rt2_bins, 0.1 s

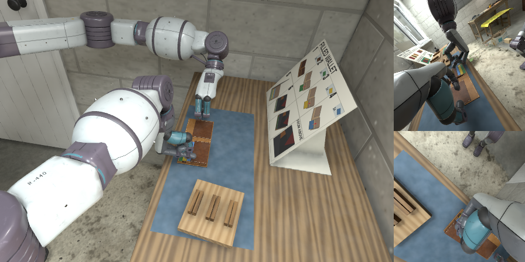R 829 107 31, 80 5 -60, -61 9 -79, 0, tips 29 54 100, 26 59 153, 9 54 93. L 863 291 35, -2 -14 -99, 14 98 -14, 17, tips 24 -28 133, 30 -77 133, 9 -54 93. Base. Camera 817 -443 632, 3 74 -67, 100 1 5

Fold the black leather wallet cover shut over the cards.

0 128 128 128 128 128 128 255 128 128 128 127 129 129 128 128 128 128 128 128 128 128 128 228 128 128 128 128 131 125 128 128 128 128 128 128
